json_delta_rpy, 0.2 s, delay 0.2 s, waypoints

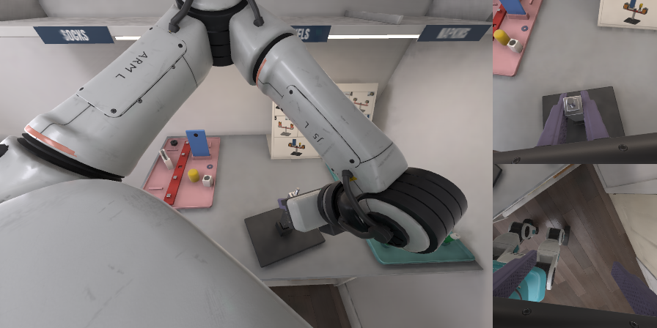R 281 -264 1108, -17 0 -99, 2 -100 0, 128. L 372 105 1006, 31 48 -82, 84 -55 0, 22. Base. Head 38 45. Camera 134 50 1359, 56 44 -71, 62 -79 0

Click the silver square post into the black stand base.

{"right": {"position": {"x": 0.0, "y": 0.1, "z": -0.5}}, "left": {"position": {"x": 3.4, "y": -0.8, "z": -9.2}, "rotation": {"roll": -0.2, "pitch": 0.1, "yaw": -0.1}, "grip": 0.00}, "base": {"forward": 0.0, "left": 0.1, "turn_left": 0.0}, "head": {"pan": -0.1, "tilt": -0.3}}
